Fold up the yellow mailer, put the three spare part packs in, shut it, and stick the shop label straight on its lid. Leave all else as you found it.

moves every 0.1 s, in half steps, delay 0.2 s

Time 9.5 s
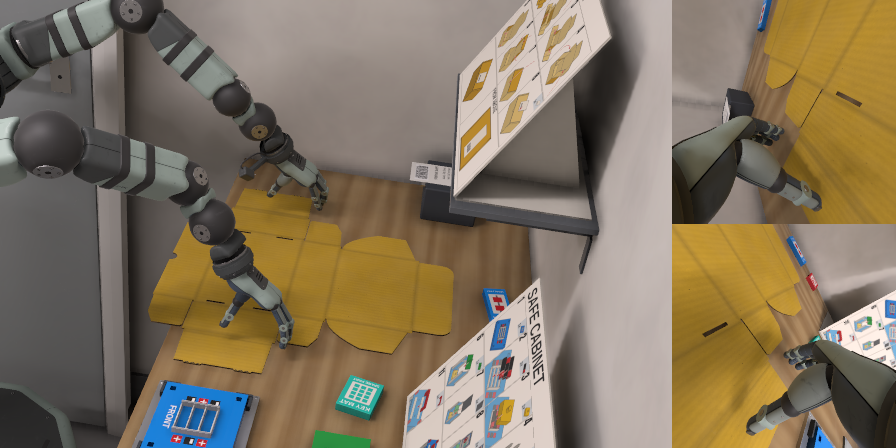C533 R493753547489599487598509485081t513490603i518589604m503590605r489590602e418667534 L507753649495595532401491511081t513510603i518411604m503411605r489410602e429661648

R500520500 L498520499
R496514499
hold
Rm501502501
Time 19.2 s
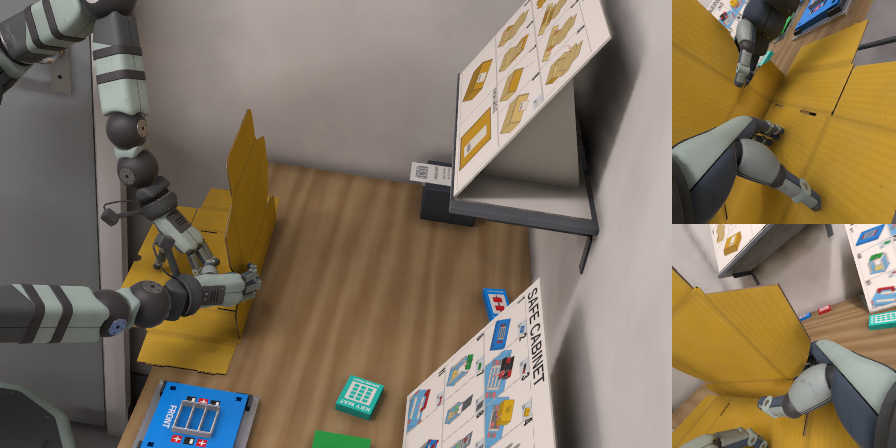C533 R484738567509524597598514487045t513511605i518568605m503568605r489567602e400701488 L458757588501600501411501545081t513510603i518411604m504409605r489410602e420650634

R544510476505500529500
R526506486502500518500r500501500 Lm503506502
R508500496r500502501
Lm502506502
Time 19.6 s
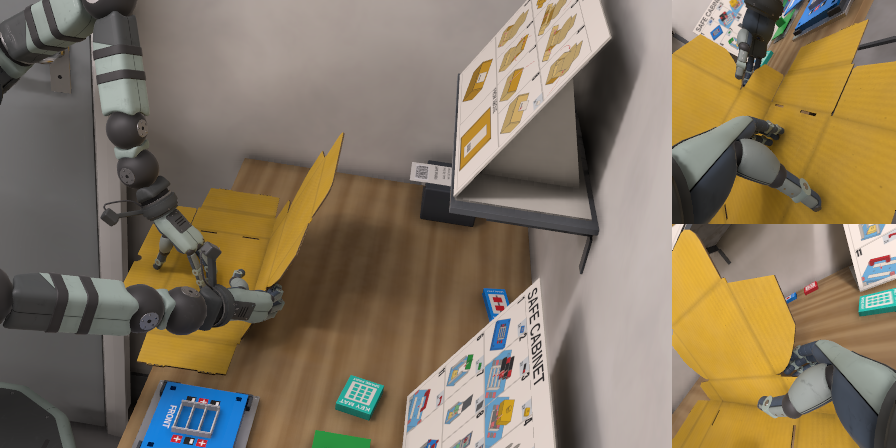C533 R494740562504522597592536488045t513511605i518568605m503568605r489567601e405699493 L458757588501600501411500545081t513510603i518411604m504410605r489410602e420650634

hold
R499500494497500498500t500498500i500501500m500502500r500502500 L493514503t500497501i500505501m501505501r500502500
R496498476487498494500t500494500i500506500m500505500r500505500 L510500521504504508500t500493501i500509501m500507500r500505500
R494496455474496488500t500491500i500509500m500508500r500509500 L529484543508506505500t500490501i500511501m500510500r500508500
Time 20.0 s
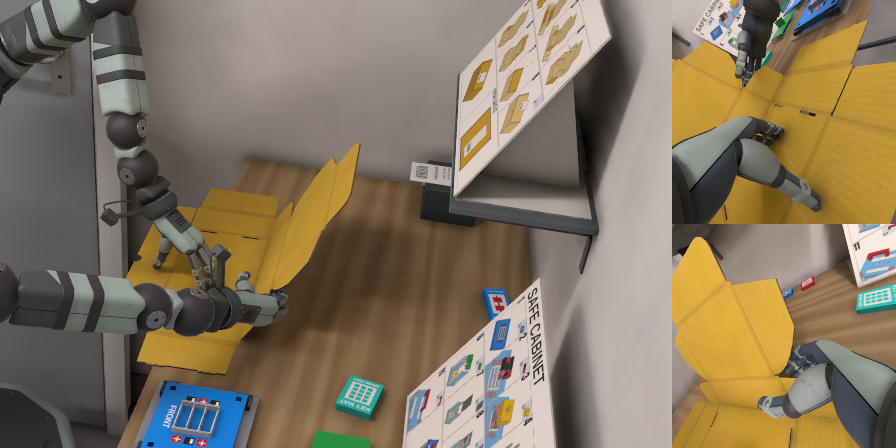C533 R494740561504523597592537488046t513511605i517569605m503569605r489569602e405699493 L458757588501600501411500546081t513510603i518412604m504410605r489410602e420650634

R492494447469494485500t500489500i500511500m500510500r500511500 L543472555508506503500t500489501i500511500m498511500r500510500
R490492446468492484500t500488500i500509500m500511500r501511500 L545462556507506500500i500510500m499510500r500511500
R490492446467492485500t500488499i500508500m500512500r501509500 L545460556506506499500i500511500m500511500r500511500
R491494444468494486500t500490498i500506500m500511500r500509500 L546462554507506497500t500497498i500511500m500512500r500511500
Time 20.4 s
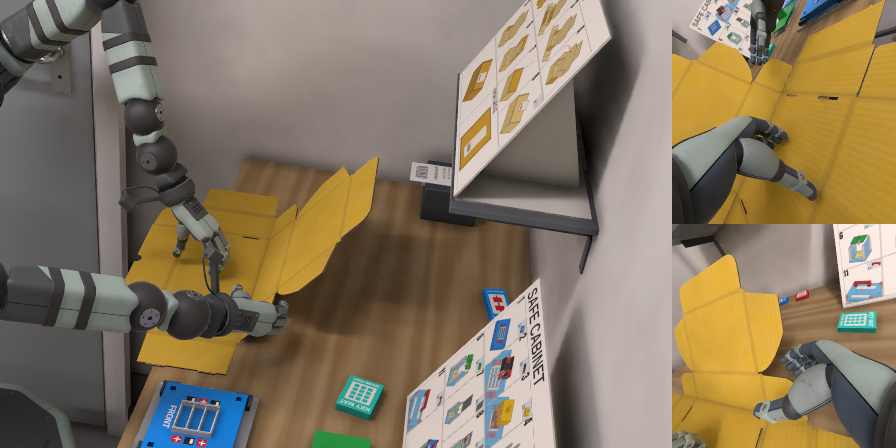C533 R493740550503542591596524485068t513499605i518580605m503579605r489580602e402692490 L467752598499600506413496549061t513497606i518426605m503422605r490421602e419647643

R493496445469492485500i500505500 L544464553507506497500t500494499i500511500m500512500r500511500
R493496448471492486500t500497499i500504499r500504500 L542466549506506499500t500491500i500505500m500511500r500511500
R494496470481496492500 L525478531t500489500i500504500m500505500r500505500
R497498491 L507492512501500498500t500497500i500501500m500499500r500504500
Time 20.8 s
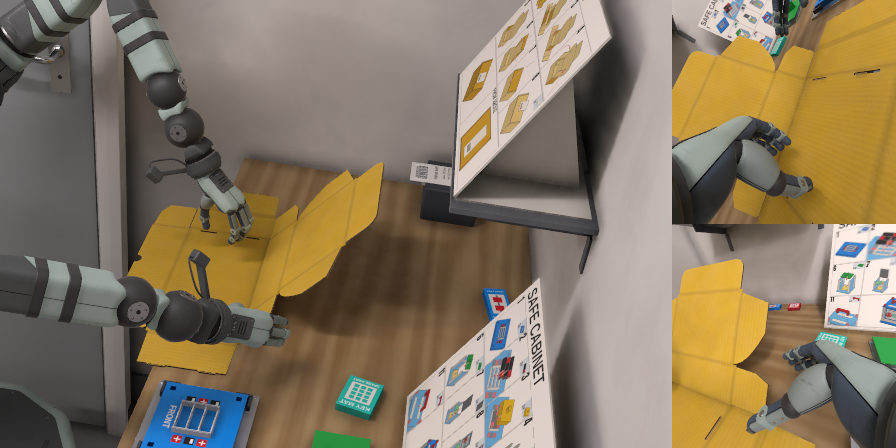C533 R492740537504562579599510487081t512490603i518587605m503590605r489589603e398686487 L477744610501599511416495553043t513492604i518438605m503436605r490435602e417644651

L498500503501500498500t500493499i500506499m500501499
L497500501t499500500i500501500m500501500
Lt500497500m500503500
Lt500494499i500501500m500501500
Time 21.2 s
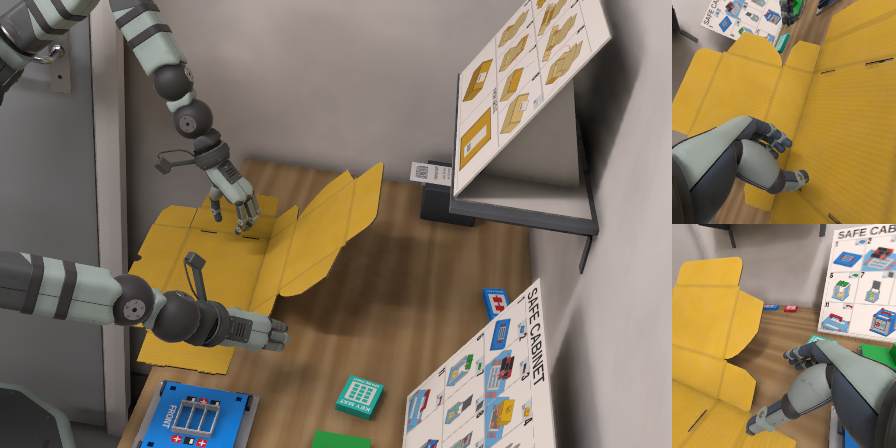C533 R492740536505564577599509487081t512489603i518588605m503590605r490590603e398685487 L478743611501599512416495554033t513485604i518441605m504438605r490438602e417644652

R498498506 Lt501483497i500508498m500503499
Lt500498500i500499500m500501500
hold
Lm500499501
hold
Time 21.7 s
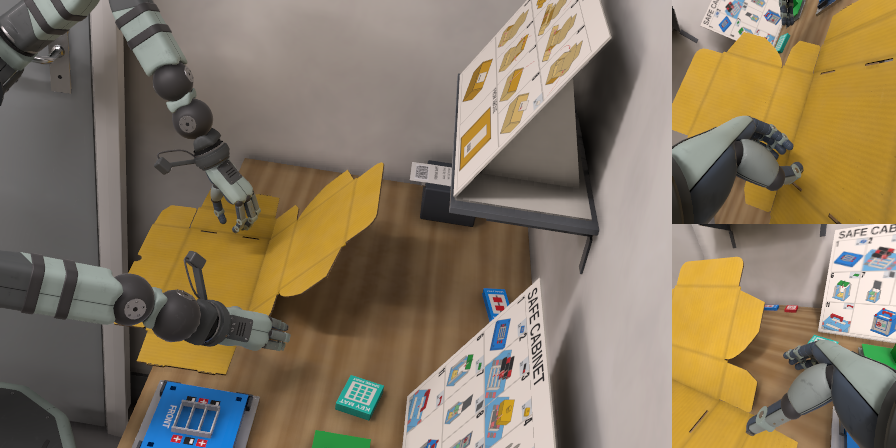C533 R492740536505564577599509487081t512489603i518588605m503590605r490590603e398685487 L478743611501599512416495554022t513476603i518444604m504440604r490439602e417644652

hold
B497497500
B489488499
B479476498
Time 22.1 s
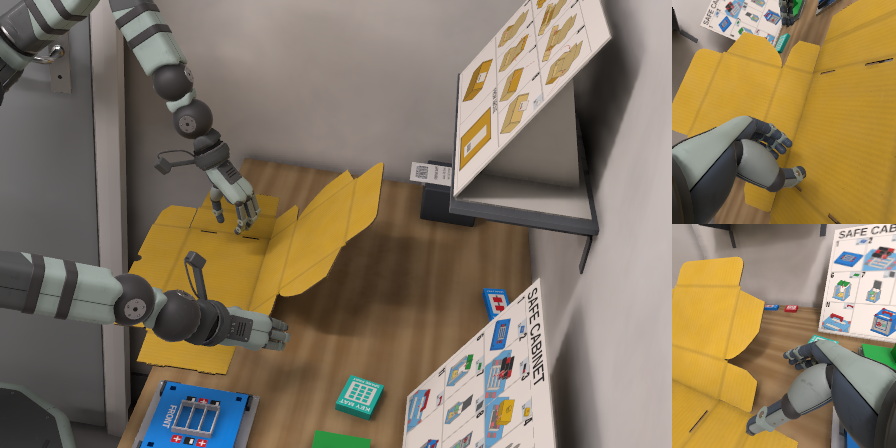C533 R492740536504564577599509487081t512489603i518588605m503590605r490590603e398685487 L478743611501599512416495554030t513481604i518440605m504439605r490439602e416644651

B470466498
B466462497
B467464497
B473470498
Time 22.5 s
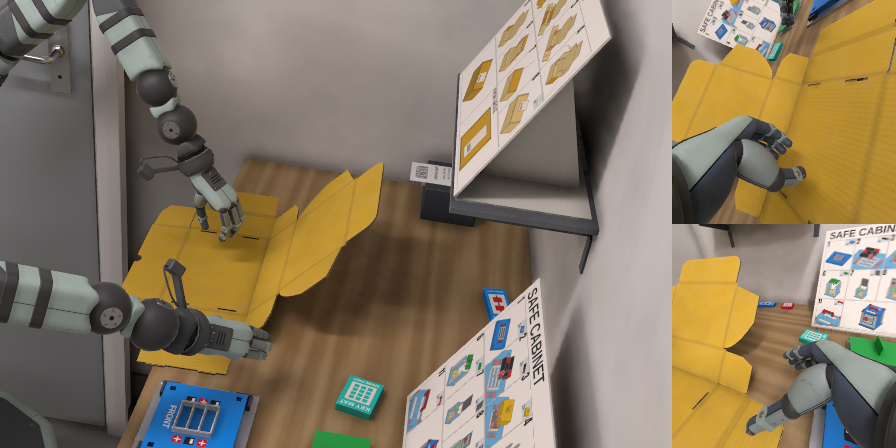C533 R477739523505564577599509486081t512489603i518588605m503590605r490590603e383685474 L463742598502599512416495554030t513481604i518440605m504439605r490439602e403643639

B482480499
hold
hold
hold
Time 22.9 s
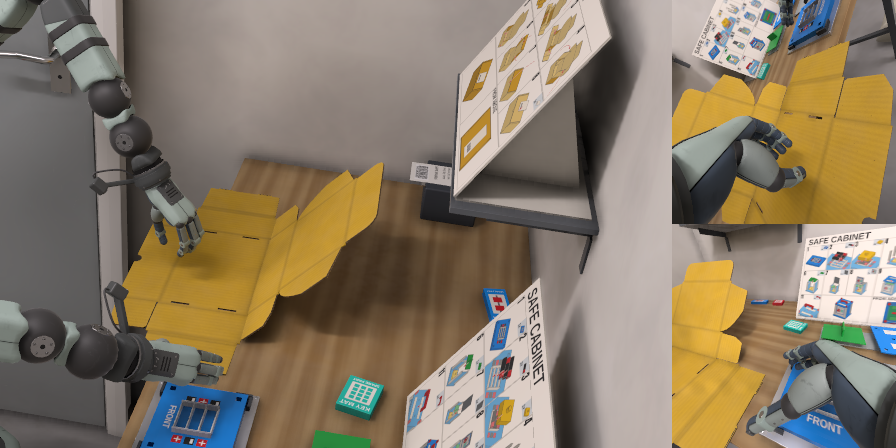C533 R467739514506564577599509486081t512489603i518588605m503590605r490590603e374685467 L454742589502599512416495554030t513481604i518440605m504439605r490439602e394644631

hold
hold
hold
hold
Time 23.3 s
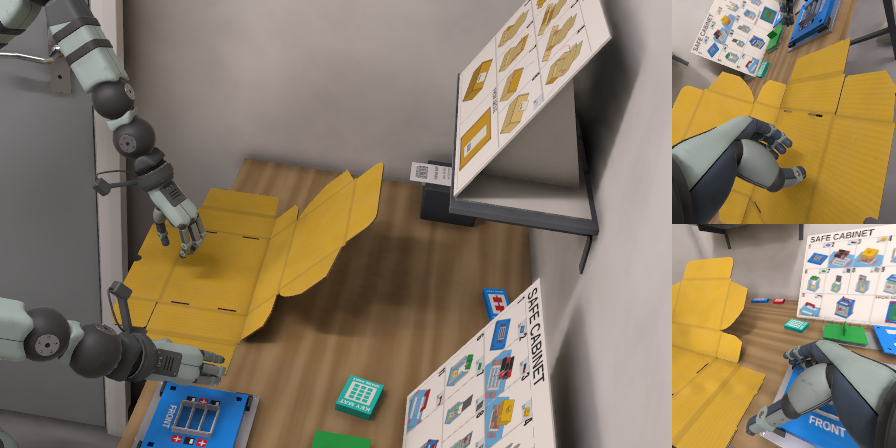C533 R469740515505564577599509486081t512489603i518588605m503590605r490590603e374685467 L455743590501599511416495554030t513481604i518440605m504439605r490439602e394644631

hold
hold
hold
R515498522487498498500 L514504507500508500500
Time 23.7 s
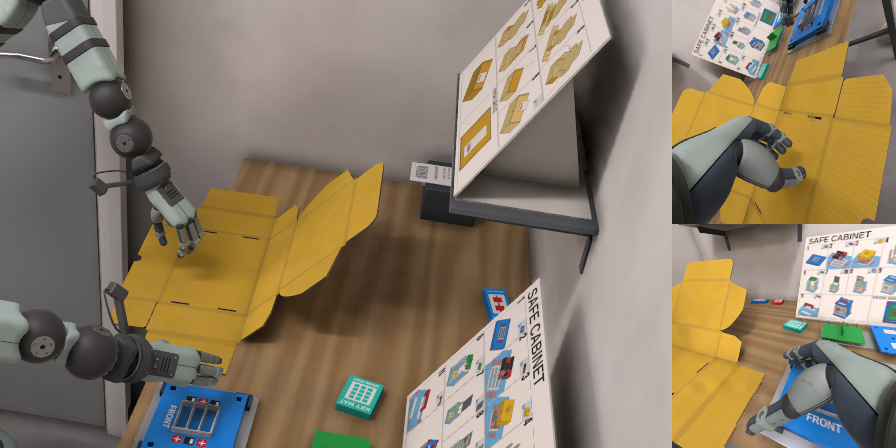C533 R468740515505564577599509486081t512489603i518588605m503590605r490590603e374685466 L455743590501599512416495554030t513481604i518440605m504439605r490439602e394644631

R532498542474494500500 L530510513500516500500
R540498555469494499500 L540516519498520499500
R537500553468494498500 L539516521498520499500
R534500551468494498500 L535512516500518500500
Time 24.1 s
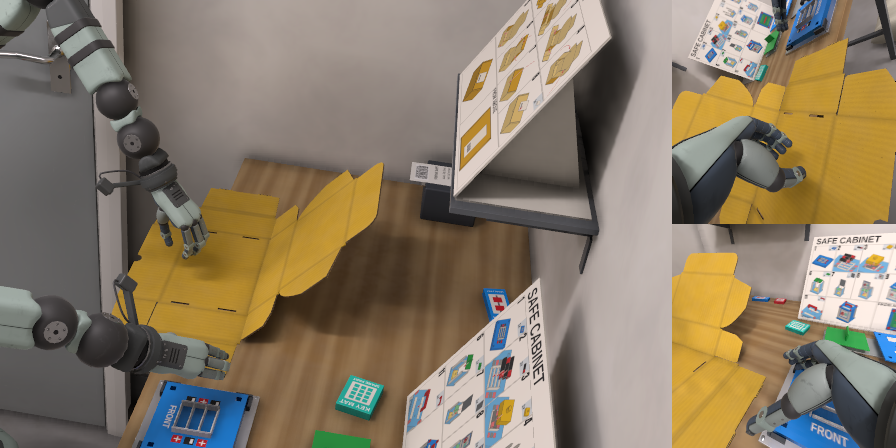C533 R473740520504573569599507487081t512489603i518588605m503590605r490590603e381681475 L459744591502599512421494561030t513482604i518440605m504439605r490439602e397648633

R532502550469494499500 L534510513500518500500
R534504551469494499500 L536512514500520500500
R535508552468494498500 L538514515500520500500
R531510554468494498500 L538514515498518499500
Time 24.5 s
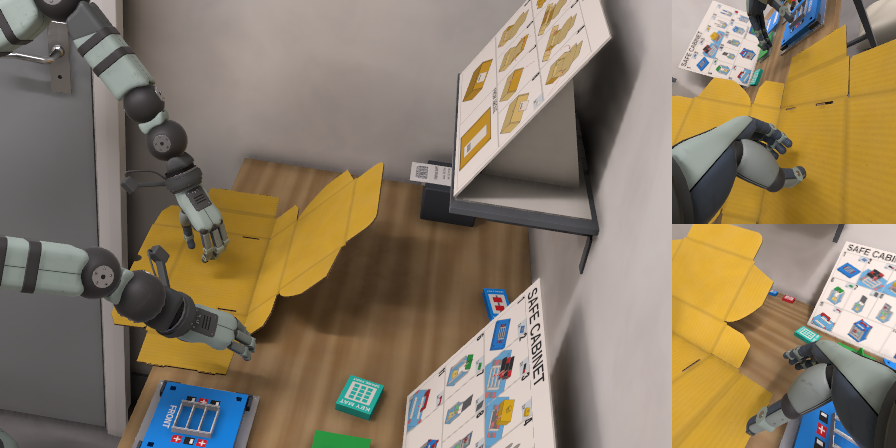C533 R482741532501588547600503491081t512489603i518588605m503590605r490590603e391677492 L469748595504599511432495573030t513482604i518440605m504439605r490439602e402654635

R527514554469494499500 L536514514498518499500
R525516552469494499500 L534514513500518500500
R522516550471494497500 L533514512500518500500
R509510537482498498500 L519518508
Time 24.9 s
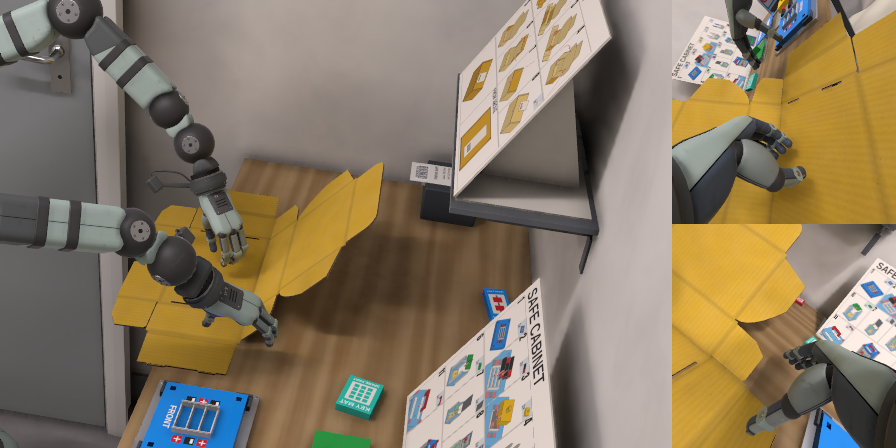C533 R489745543500597525600501496081t512489603i518588605m503590605r490590603e398679513 L478751598505599510443495582030t513482604i518440605m504439605r490439602e407663636

R497502522 L505524503501504498500
R492500512 L497526498
R491500511500500500500 L496524495
R493502507 L496520499
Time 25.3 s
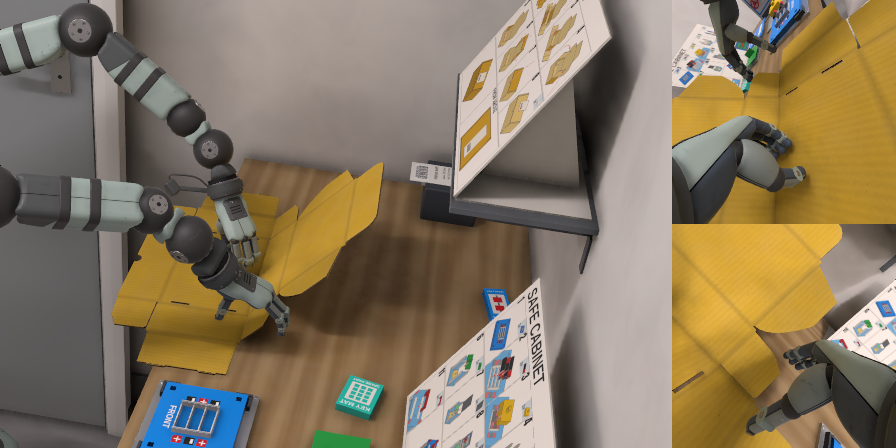C533 R491746549501598517600500497081t512489603i518588605m503590605r490590603e399681522 L481756599507599510448495585029t513482604i518441605m504439605r490439602e409668636

Li500496501
Li501495502
hold
Li501493502
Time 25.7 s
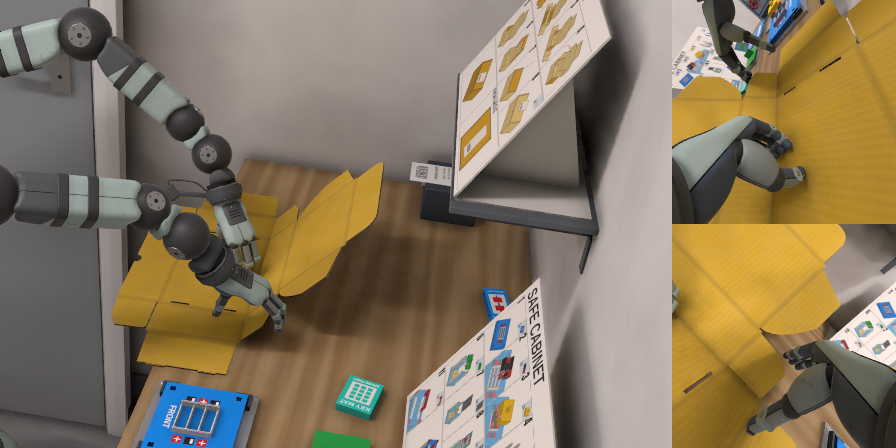C533 R490746550501599517600500497081t512489603i518588605m503590605r490590603e399682523 L481756599508599509448496585028t513482604i517443604m504439605r490439602e409669636

hold
R499500497 L493520503i501492502
Li501491502
Li501490502
Li501489502
hold
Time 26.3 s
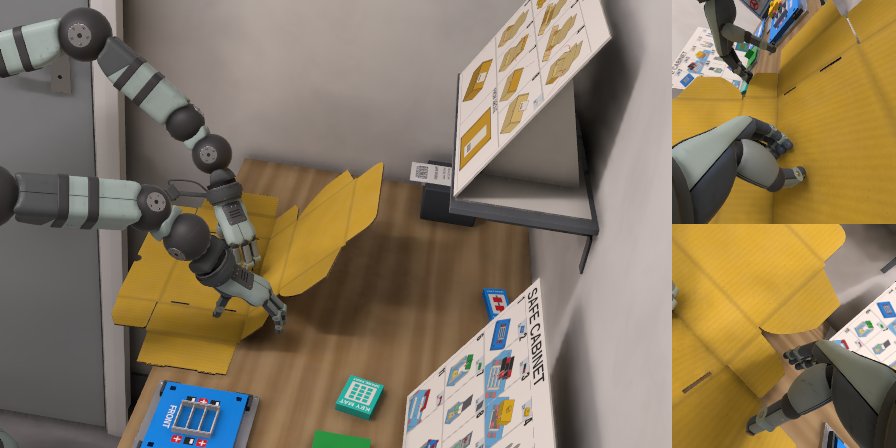C533 R490746550501598517600500497081t512489603i518588605m503590605r490590603e399682523 L481756599508599509448497585028t513482604i518443604m504439605r490439602e409669636

Li501488502
R484506499 Li501487502
R455514504
R436510513 Li501486502
R430498526e484462459 Li501485502
R438492540i501495502
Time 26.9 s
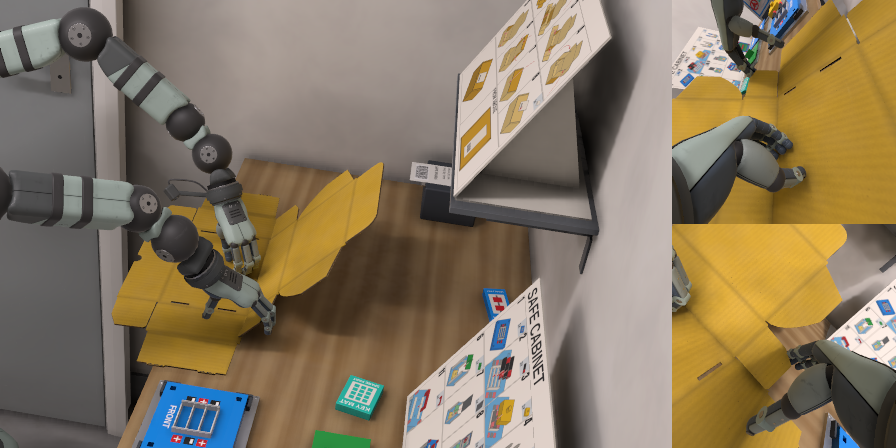C533 R482747551502598517600499496081t512489603i517594602m503590605r490590603e397675516 L481756599508599509448496585028t513482604i518443604m504439605r490439602e409669636

R457490558i502493503 Li501484502
R478490570i503493503 Li501484502
R493490569i503497501 Li502483502
R504498560
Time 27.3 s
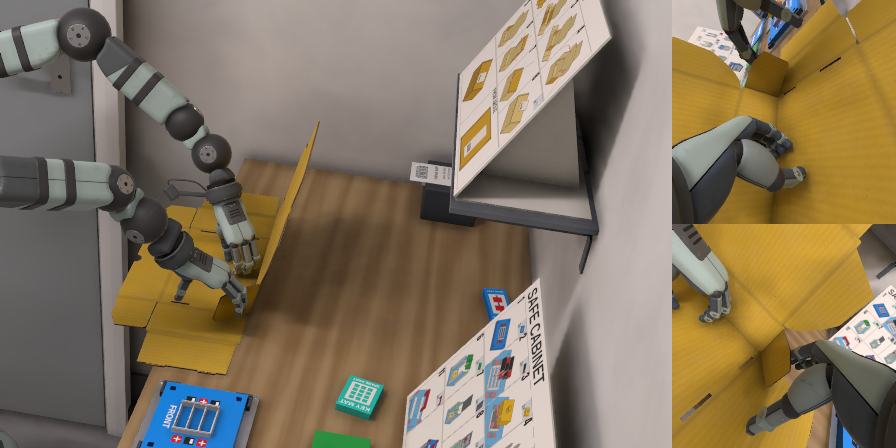C533 R473744561501598518600499496081t513489603i517588605m503590605r490590603e395670517 L481756599508599509448496585028t513482604i517442605m504439605r490439602e409669636

R513506554 Li501483502
R520514546i502502499 Li501482501
R528520537i502505499
R532524528i501506498 L496522499
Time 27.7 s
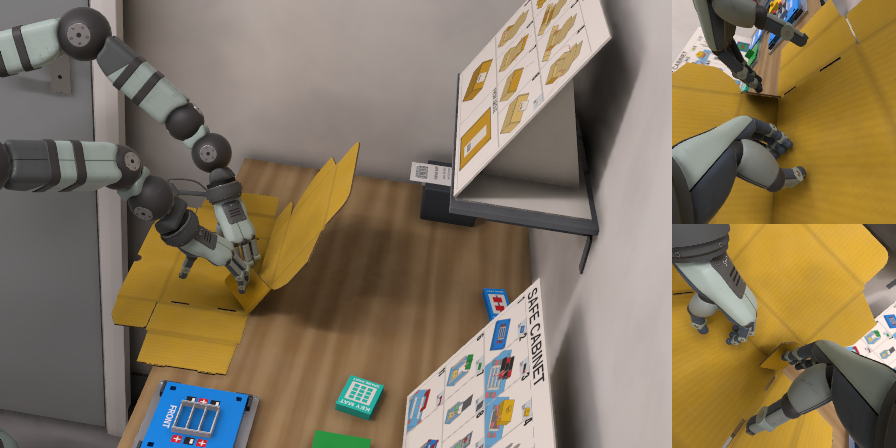C533 R476746575501598517600500497081t513489603i518583606m503590605r490590603e396674528 L481756599508599509448497585029t513482604i518441605m504439605r490439602e409669636

R531526518i501507498 Li501482501
R523520508i500505498
R512508500 Li501481501
R495496490i499500500
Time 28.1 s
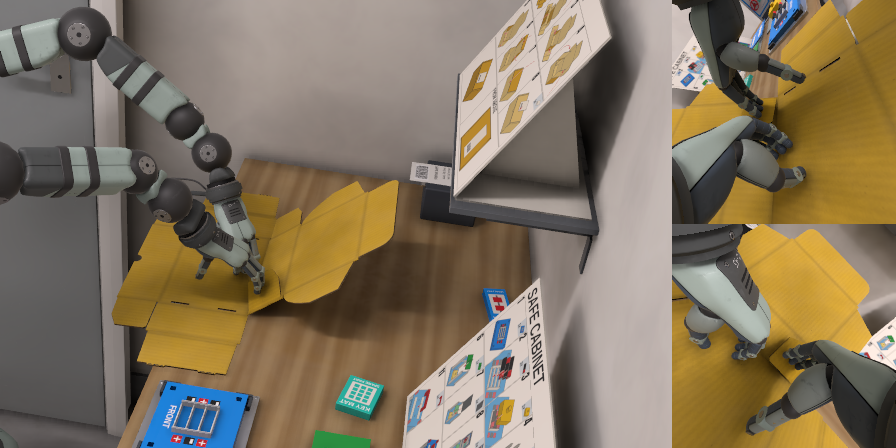C533 R481750579500599517600500497081t513489603i519590604m503589605r490590603e397683538 L481756600508599509448497585029t513482604i518441605m504439605r490439602e409669636

R477484473i499500500m501500500
R465474463
R461470460i499500500 Li501481500
R474474449 Li501480500
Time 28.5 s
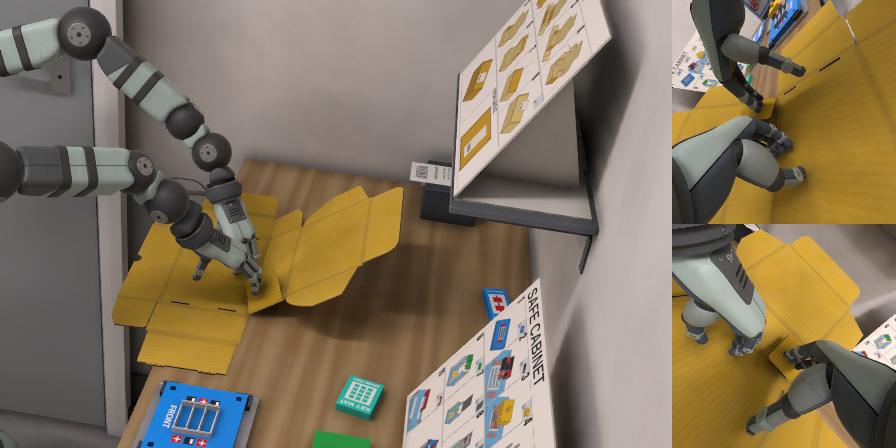C533 R476746573501598517600500497081t513489603i518589604m504590605r490590603e397676530 L481756600508599509448497585029t513482604i518441605m504439605r490439602e409669636

R493480426
R499490428498494496500t500508501i500497501m500497500r500497500
R488496456497486486500t500512501i500493501m500493500r500493500
R477500480497482479500t500514501i500490501m500490500r500490500e488488445
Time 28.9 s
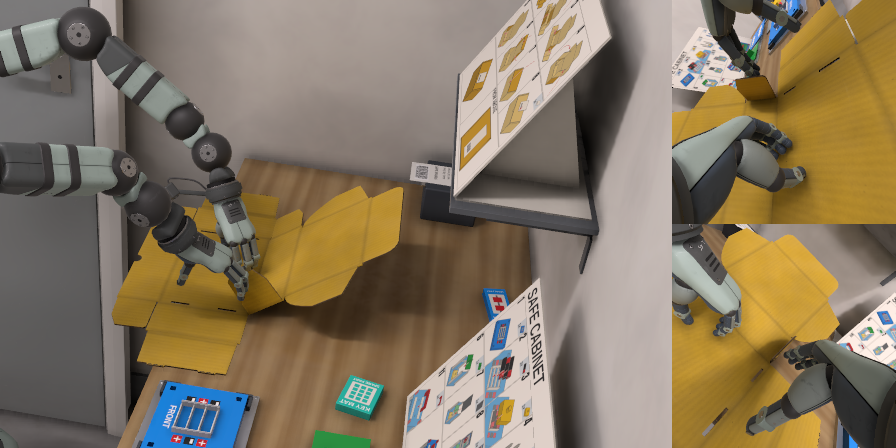C533 R473742560503599516600497500081t513493604i518588605m504588605r490588603e395669516 L481756600508599509448496585029t513482604i518440605m504439605r490439602e409669636

R473500487495480478500t500512500i500490500m500489500r500490499e488490449 Li501479501
R473502490494480477500t500511500i500490500m500489500r500489500e486492455
R473502490494480477500t500506500i500490500m499489500r500489500
R481502490497486483500t500507500i500489500m499489500r500489500
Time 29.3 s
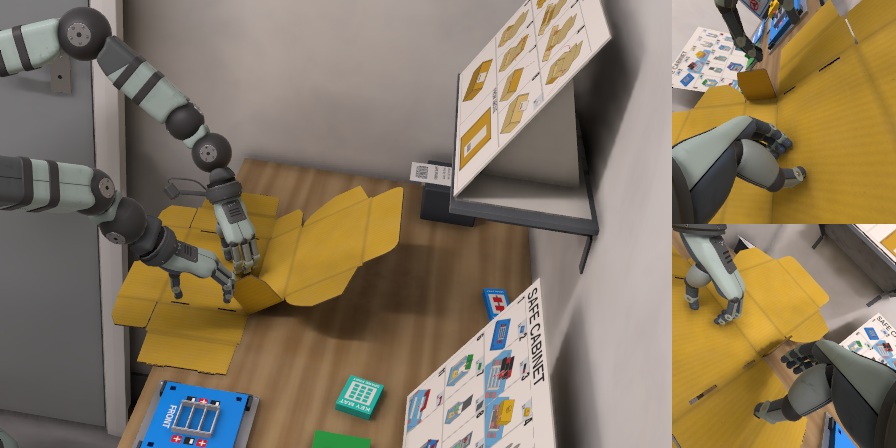C533 R468742557519597514597479515055t513508604i517575605m504575605r490575602e392666505 L481756600508599509448497585030t513482604i518440605m504439605r490439602e409669636

R492502495500494493500t500509500i500497500m500499500r500495500
Rt500501500m500499500r499500500
R501502498t500501500i500499500m500498500r500499500
Rt500505499i500495499m500496499r500498500 Li500479500
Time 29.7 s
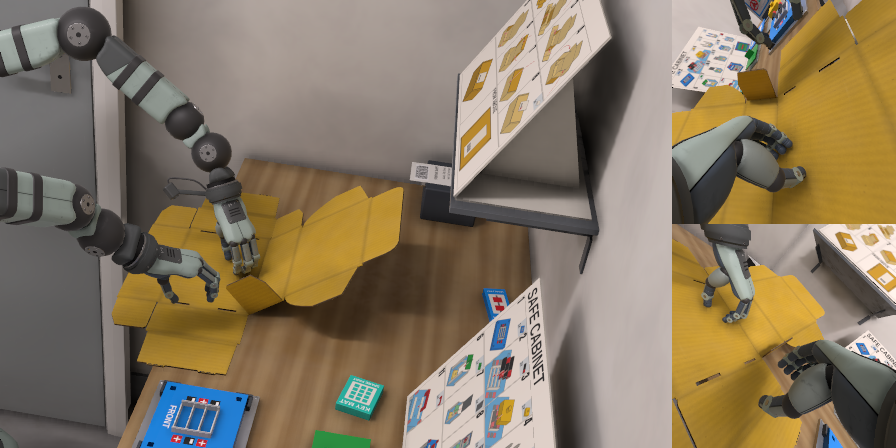C533 R466742556524596514594474520043t513514604i517569605m503570605r490568602e391665501 L481756600508599509448496585029t513482604i518440605m504439605r490439602e409669636

Rt501516497i500489499m500494499
Rt500499500i500499500m500498500
R504502498 Li501478500
hold
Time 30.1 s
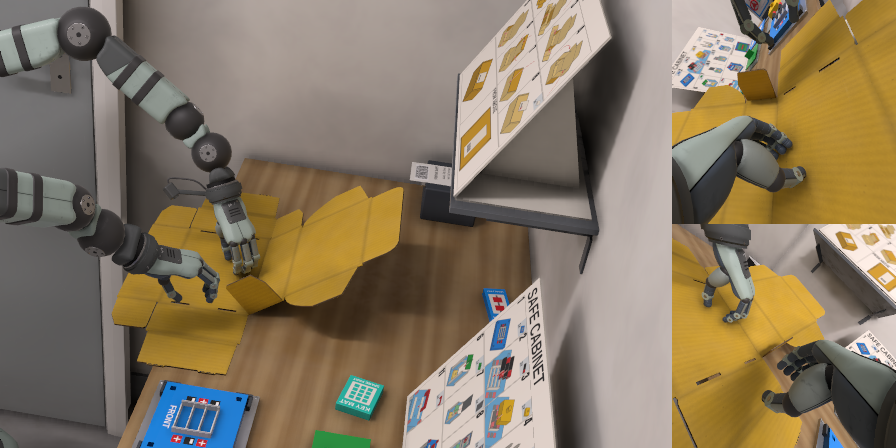C533 R466742556523596514595474520028t513522603i517562605m503565605r490566602e391665501 L480756600508599509448496585030t513482604i517440605m504439605r490439602e409669636

hold
hold
hold
R474500521501498496500
R449500545499496490500
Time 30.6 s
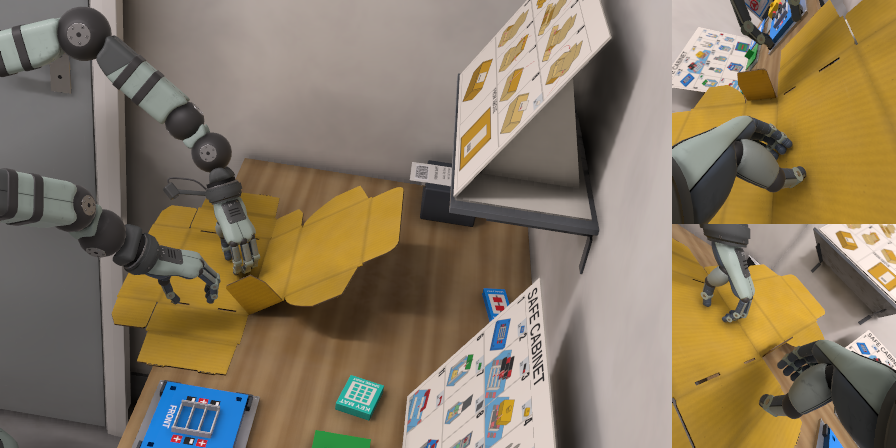C533 R466742556523596514595474520040t513513604i517566605m503565605r490566602e391665501 L481756600508599509448496585030t513482604i518440605m504439605r490439602e409669636

R441502554499496487500
R441504554499496487500 Li501477499
R442508553500498488500
R441514554500498488500 L497522498
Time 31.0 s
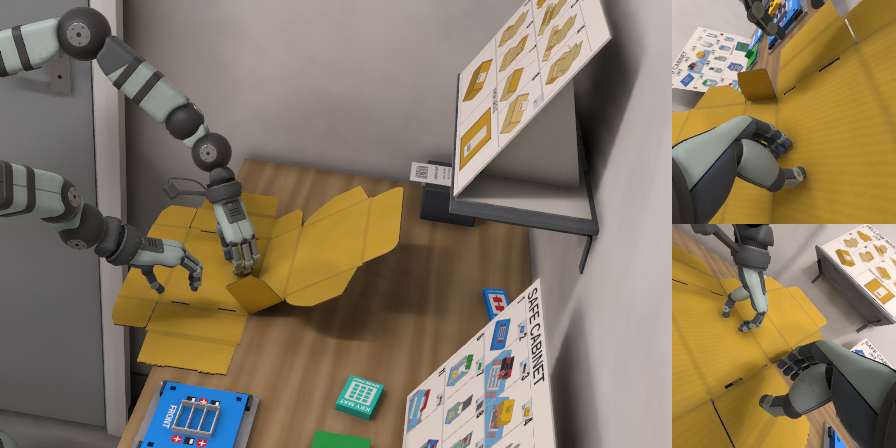C533 R454742567531594514591466523040t513513604i517566605m503565605r490566602e391662506 L481756600508599509448497585030t513482604i518439605m504439605r490439602e409669636

R443522554500496488500
R446526553499496490500 L496520499i501481500
R454538549498498489500e519536558 Li501483500
R460548546499496487500e522554558
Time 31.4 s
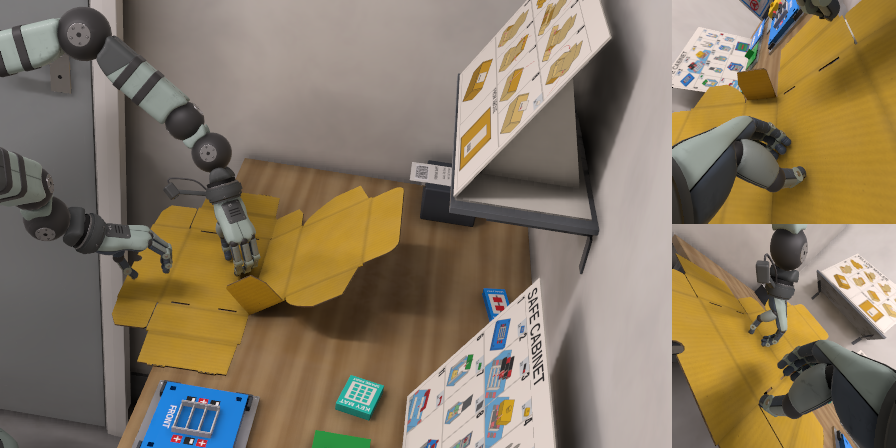C533 R443746578538591515588459524040t513513604i517566605m503565605r490566602e393664517 L481756600508599509448497585032t513482604i518436605m504439605r490439602e409669637

R474560536500496488500 Li501485500
R490564522500498488500 Li501486501
R508542510 Li501487501
R522512500 Li501488501
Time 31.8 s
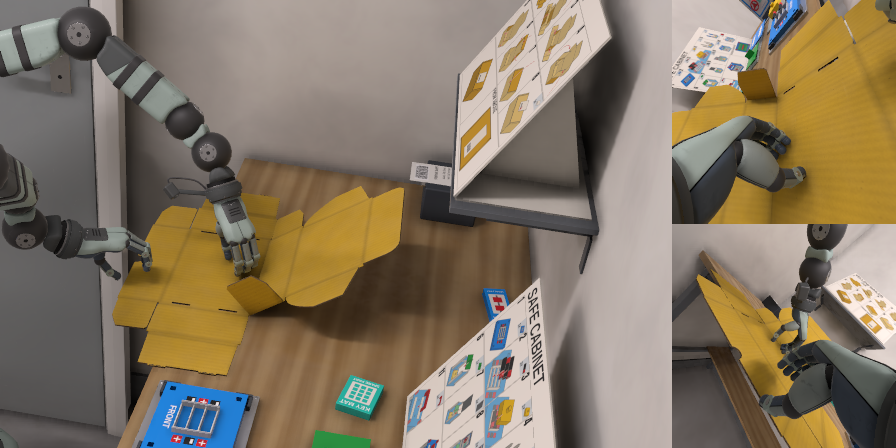C533 R436757587546588516583452527040t513513604i517566605m503565605r490566602e397676528 L481756600508599509448497585032t513482604i518435605m504439605r490439602e409669637

R527498496 Li501488500
R527492496 Li501489500
R522466495500508500500 Li501490500
R516440494500516500500 Li501491501
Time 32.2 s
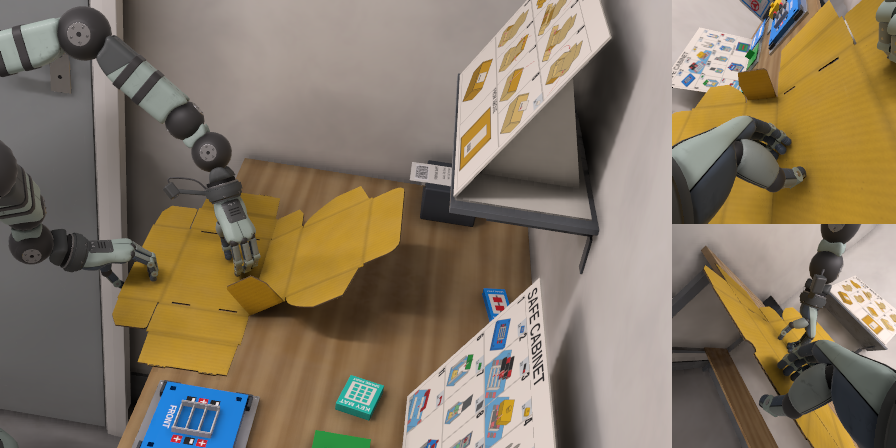C533 R441760587548587516582450527040t513513604i517566605m503565605r490566602e397675530 L481756600508599508448497585032t513482604i518436606m504439605r490439602e409669637

R520436492500518500500t499503500
R529440493500520500500 Li501492501
R542450491500520500500t499507500 Li501492501
R552460491500520500500t499509500 Li502493501
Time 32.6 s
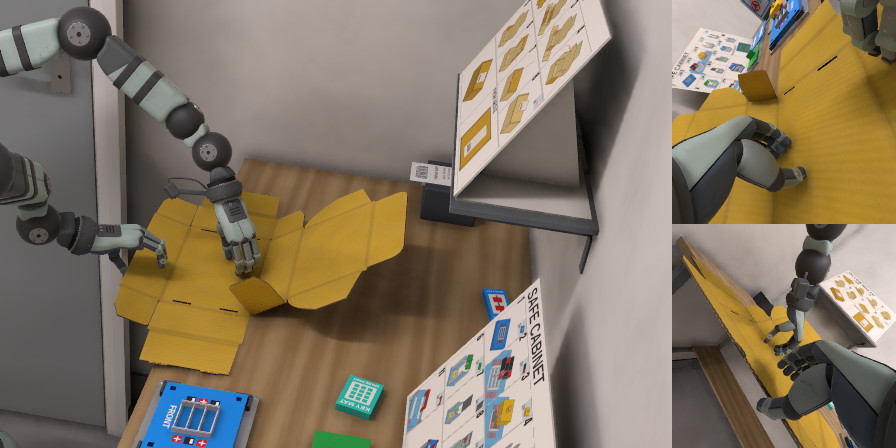C533 R444749586549587510585450518046t513507604i517566605m503565605r490566602e397674528 L481755599509599508448498585032t513482604i517436606m504439605r490439602e409669637

R559470491501516498500t500511500 Li502495500
R560482492501512498500t501512500 Li502496500
R561496490498508499500t501513500 Li502497500
R559508491t502513499
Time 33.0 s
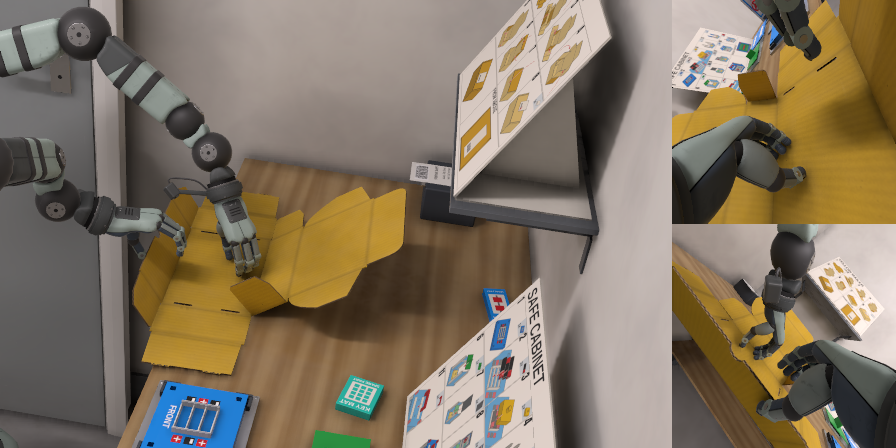C533 R457741584550587504586450506045t511508605i517566605m503565605r490566602e396673529 L481756600508599508448497585032t513482604i517435606m504439605r490439602e409669637

R548516493t502512499 Li502499501
R535516494501500498500
R519510496t502510499 Li501500501
R504502498 L492520502504500505500i501500500
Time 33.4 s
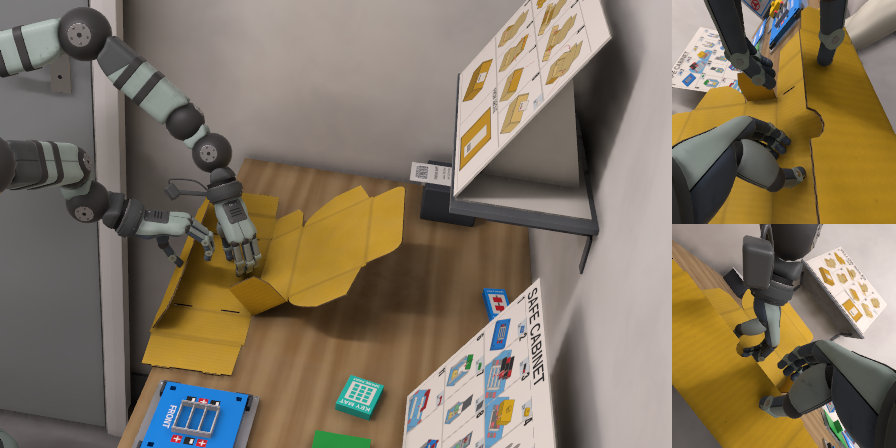C533 R466743583550587502587450505040t512513605i517566605m503565605r490566602e397675530 L481756599509599508448497585032t513482604i518435606m504439605r490439602e409669636

R477490502t501506499 Li501501500
R453480503502500501500t501504499 Li501502500
R446490505501496510500t501501500 L491520503
R450508508498492518500t500498500 Li501502500
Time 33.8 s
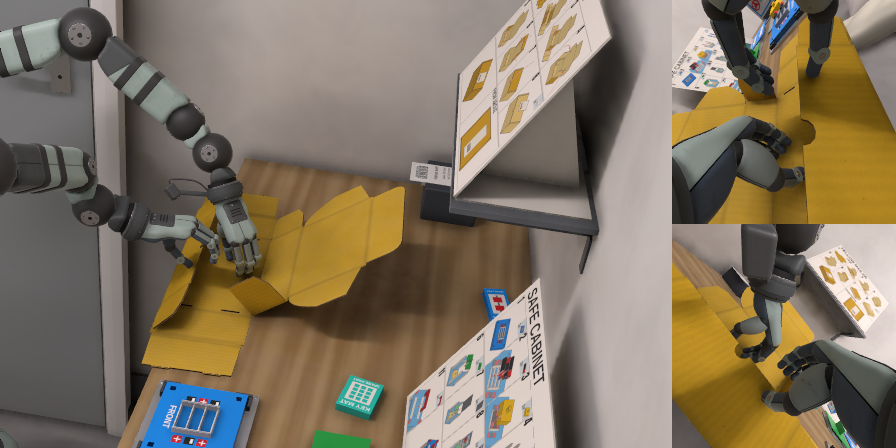C533 R464742583550587503587450505033t513520604i517566605m503565605r490566602e396673530 L481756599508599508448497585031t513482604i518436605m504439605r490439602e409669636

R454518508497490522500t500496501 Li501503500
R459516504497492522500t500496501i500499500 Li501504500
R473510490501498517500t500492501i500503500m500503500r500503500e502502475
R490508475506504513500t499491500i500505500m500505500r500505500 Li501504500
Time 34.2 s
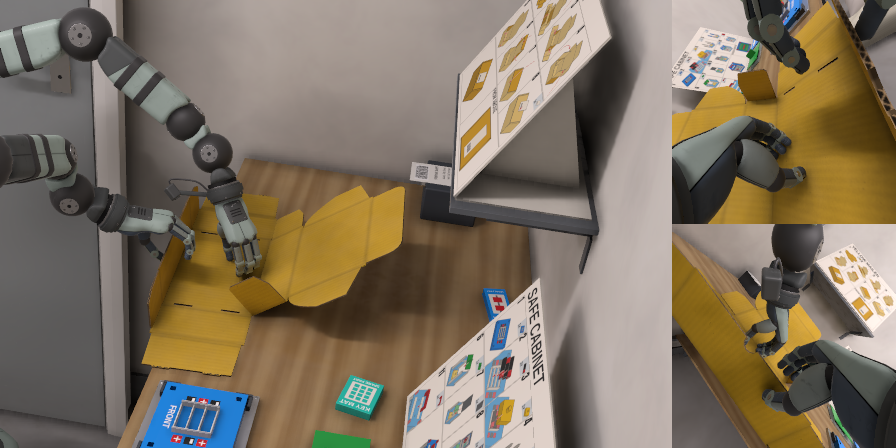C533 R453744585538593504592462511035t513518604i517566605m503565605r490566602e396671527 L481756599508599508448497585031t513482604i518437605m504439605r490439602e409669636

R499508466506506513500t499492500 Li501505500
R500506464506506513500 Li501506500
R499504466505508510500 L490520505
R498504467505508510500 Li501506500
